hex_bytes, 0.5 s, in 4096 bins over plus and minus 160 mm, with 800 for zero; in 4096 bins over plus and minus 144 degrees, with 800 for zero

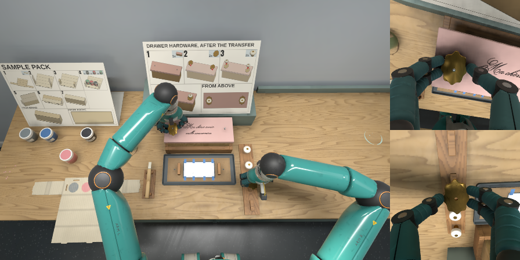R 222 868 180, 0 100 0, -100 0 -1, 34, tips 0 -26 145, 12 25 146, -12 26 147. L -91 813 387, 0 100 0, 98 0 19, 35, tips 0 26 146, 12 -25 147, -12 -28 147. Base. Camera 956, 0 91 42, 100 0 0

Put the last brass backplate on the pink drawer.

430A254C87FD8007E7D7D8008127F98008008008007F27FB6F683B6358007FF824A398008478038007B88038007DF802800800800
